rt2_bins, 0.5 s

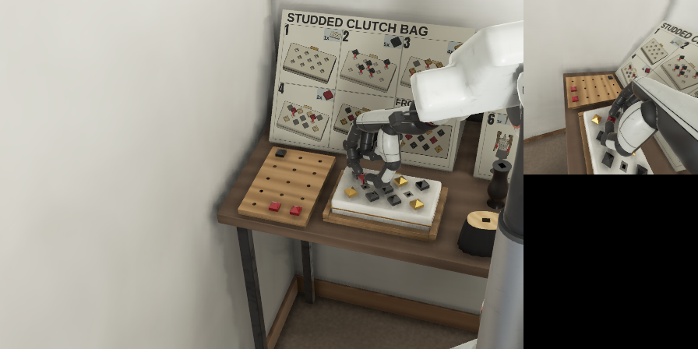R 562 17 57, -9 34 -94, 98 19 -3, 5, tips 24 47 155, 26 82 157, 10 63 89, -15 60 80, -32 59 72. Camera -431 504 1026, 73 -21 -65, -34 -94 -9

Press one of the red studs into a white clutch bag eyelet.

0 128 127 124 128 129 126 255 128 128 128 128 128 128 128 128 128 128 128 128 128 128 128
